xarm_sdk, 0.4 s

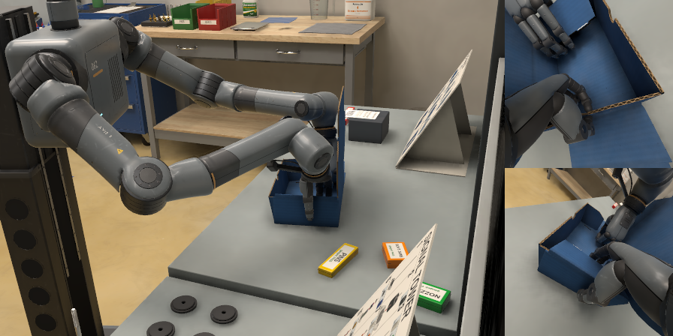R 605 -50 838, -1 -1 -100, 14 99 -1, 65, tips 17 19 124, 28 100 125, 6 101 124, -18 102 121. L 628 151 803, -2 35 -94, -15 93 35, 0, tips 14 -30 109, 24 -44 104, 6 -45 63, -14 -43 56. Base. Camera 617 -1232 1477, -12 91 -41, 99 10 -5
right.set_servo_cartesian([604.6, -49.6, 837.8, -179.6, -0.2, 172.0])
right.set_gripper_position(576)
right.move_thumb(17.1, 18.9, 123.6)
right.move_index(28.4, 99.9, 124.7)
right.move_middle(5.6, 100.9, 124.3)
right.move_ring(-17.5, 101.8, 120.9)
left.set_servo_cartesian([628.1, 151.0, 803.3, 159.8, 1.8, -171.3])
left.set_gripper_position(0)
left.move_thumb(13.7, -30.4, 109.1)
left.move_index(23.8, -44.4, 103.7)
left.move_middle(5.6, -45.0, 63.4)
left.move_ring(-13.6, -43.3, 56.3)
base.move(0.0, 0.0, 0.0)

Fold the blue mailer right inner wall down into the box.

right.set_servo_cartesian([605.6, -46.5, 837.6, -179.7, -0.3, 171.9])
right.set_gripper_position(143)
right.move_thumb(20.6, 55.9, 110.6)
right.move_index(26.8, 76.8, 126.4)
right.move_middle(5.6, 88.0, 124.4)
right.move_ring(-17.5, 95.3, 121.8)
left.set_servo_cartesian([625.1, 153.4, 793.6, 159.2, 1.4, -171.4])
left.set_gripper_position(4)
left.move_thumb(20.9, -58.8, 91.3)
left.move_index(22.8, -30.3, 94.0)
left.move_middle(5.6, -45.0, 63.5)
left.move_ring(-13.5, -43.2, 56.3)
